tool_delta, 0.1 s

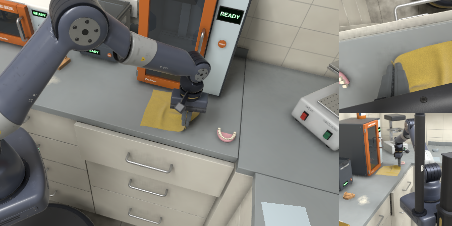R 127 656 615, 4 100 0, -99 4 13, 2. Camera 700, 8 71 70, 99 -11 0

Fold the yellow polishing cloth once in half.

R500531490510500500501
